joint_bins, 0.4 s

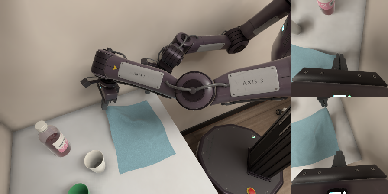R joints 35 -7 -42 76 -41 -76 52, 556 133 840, 43 20 -88, 54 -84 8, 0. L joints 67 17 -44 35 -71 -58 130, 698 277 839, 23 25 -94, 74 -68 0, 1. Torso joints 696. Camera 330 632 1445, 28 -58 -76, -93 -38 -5

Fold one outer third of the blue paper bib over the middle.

127 128 129 129 127 127 128 0 128 128 128 129 127 127 129 0 128
